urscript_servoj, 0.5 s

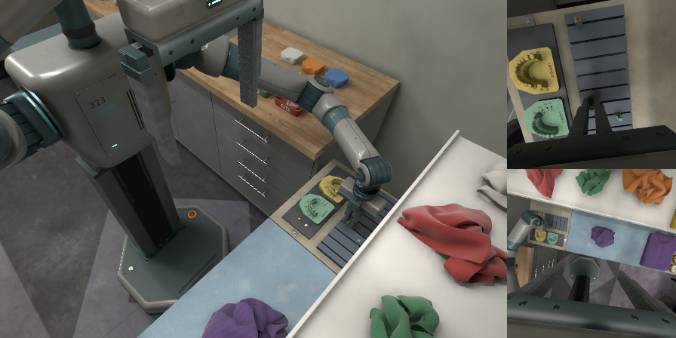R joints 130 16 -82 76 -55 115 -109, 520 -55 650, 0 0 -100, 0 -100 0, 128. L joints 56 41 -61 82 65 -91 119, 662 339 31, 0 0 -100, 100 -8 0, 13. Torso joints 783. Base. Camera 750 -243 914, -41 48 -77, 76 65 0
servoj([2.2656, 0.2810, -1.4310, 1.3224, -0.9522, 2.0103, -1.9088]) # right
rq_move(0) # right
servoj([0.9780, 0.7206, -1.0638, 1.4273, 1.1271, -1.5876, 2.0842]) # left
rq_move(229) # left
set_torso([0.783])
set_base([0.000, 0.000, 0.0000])

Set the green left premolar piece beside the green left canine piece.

servoj([1.0064, 0.7414, -1.0508, 1.4759, 1.1556, -1.6379, 2.0720]) # left
rq_move(239) # left
set_base([0.000, 0.000, -0.0002])
